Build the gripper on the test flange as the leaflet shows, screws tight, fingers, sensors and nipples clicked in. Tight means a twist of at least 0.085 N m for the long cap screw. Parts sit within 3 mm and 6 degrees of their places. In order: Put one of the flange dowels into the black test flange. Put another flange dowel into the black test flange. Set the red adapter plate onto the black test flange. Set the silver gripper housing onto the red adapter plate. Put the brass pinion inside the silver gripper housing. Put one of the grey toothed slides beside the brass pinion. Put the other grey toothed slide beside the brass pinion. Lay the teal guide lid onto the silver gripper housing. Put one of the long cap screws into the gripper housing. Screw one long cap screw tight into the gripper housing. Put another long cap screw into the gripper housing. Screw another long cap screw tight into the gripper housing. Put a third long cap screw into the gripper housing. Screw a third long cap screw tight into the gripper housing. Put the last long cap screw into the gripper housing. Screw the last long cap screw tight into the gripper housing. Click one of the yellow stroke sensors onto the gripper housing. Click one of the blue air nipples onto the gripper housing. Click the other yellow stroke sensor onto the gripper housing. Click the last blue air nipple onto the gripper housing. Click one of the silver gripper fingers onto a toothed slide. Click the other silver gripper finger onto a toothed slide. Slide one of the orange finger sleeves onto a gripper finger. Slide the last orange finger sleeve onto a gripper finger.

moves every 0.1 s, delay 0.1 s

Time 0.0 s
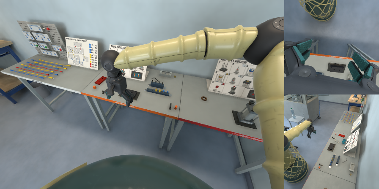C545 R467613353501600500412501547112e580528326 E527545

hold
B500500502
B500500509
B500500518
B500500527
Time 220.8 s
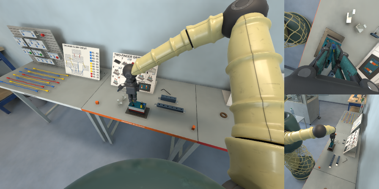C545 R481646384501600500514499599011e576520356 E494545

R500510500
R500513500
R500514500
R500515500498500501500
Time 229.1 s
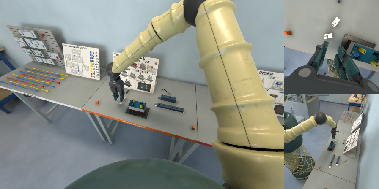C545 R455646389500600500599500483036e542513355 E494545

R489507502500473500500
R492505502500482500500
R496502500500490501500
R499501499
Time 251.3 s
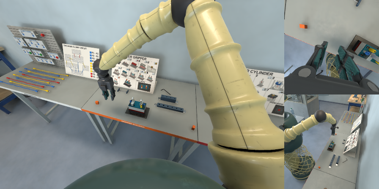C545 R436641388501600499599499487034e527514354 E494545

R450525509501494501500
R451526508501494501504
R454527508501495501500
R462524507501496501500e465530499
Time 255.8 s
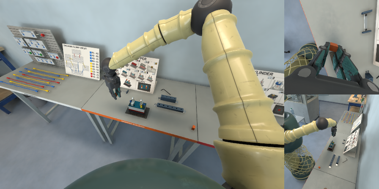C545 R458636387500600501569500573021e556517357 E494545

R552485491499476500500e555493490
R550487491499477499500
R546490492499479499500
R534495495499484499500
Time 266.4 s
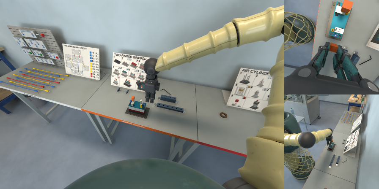C545 R506630374501600499532500595021e604514342 E494545

R478498509501498501500
R490499504
R497499502
hold
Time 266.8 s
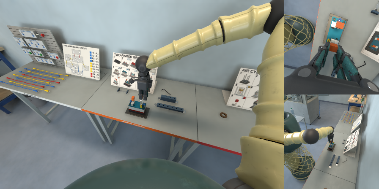C545 R500630377501600500530500595021e599514345 E494545

hold
R500501500
R499503499
R499505499
R499506499
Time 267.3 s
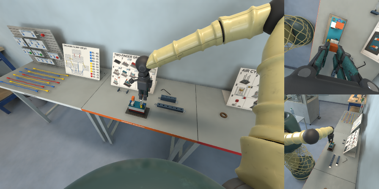C545 R499631377501600500530500595021e598514345 E494545

R500507500
R500508500
R500509500
R499510500
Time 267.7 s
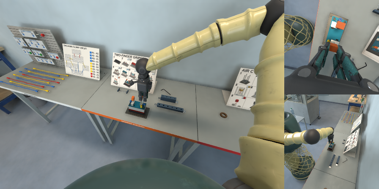C545 R500634377501600500530500595021e598515346 E494545

R499510500
R500510500
R500507500
R500503500
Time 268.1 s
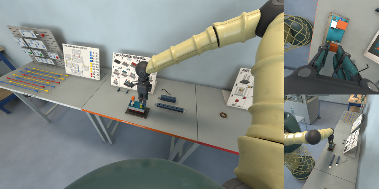C545 R499639377501600500530500595021e597518348 E494545

R500501499
hold
hold
hold
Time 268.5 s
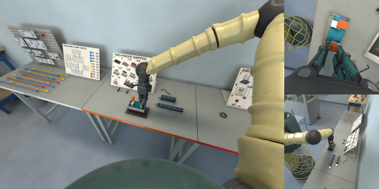C545 R499639377500600500530500595021e597518348 E494545

R500501500500501500515
R500501500500501500509
hold
hold
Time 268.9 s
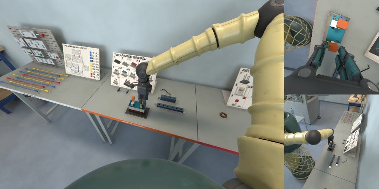C545 R500639377500600500531500595030e597518348 E494545

hold
hold
R499498500
R499494500
R500489500
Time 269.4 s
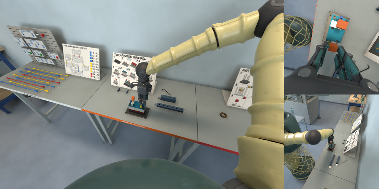C545 R499638377500600500531500595030e597517348 E494545

R500483500
R500478500500499499508
R499475500
R497473500500500500529
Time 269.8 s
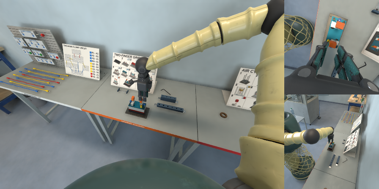C545 R499631377501600500530499595035e598514346 E494545

R497471500
R497471501499500500533
R496471501
R496471501500500500533
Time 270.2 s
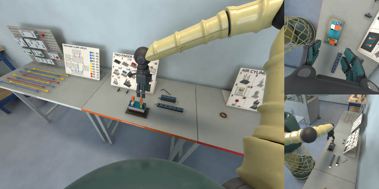C545 R498618378501600500530500595081e600509342 E494545

R496473501
R497478500500500500518
R498485500
R499492500
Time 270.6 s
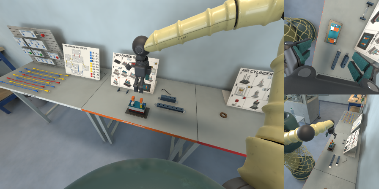C545 R497607378500600500530500595112e601505338 E494545

hold
hold
hold
hold
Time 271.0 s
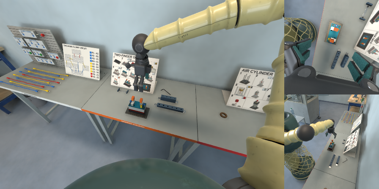C545 R497606378500600500530500595112e601504338 E494545

hold
hold
hold
hold
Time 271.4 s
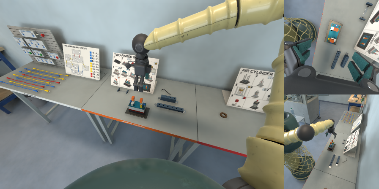C545 R497606378500600500530500595112e601504338 E494545

hold
hold
hold
hold
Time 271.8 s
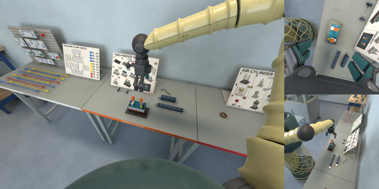C545 R497606378500600500530500595112e601504338 E494545

done
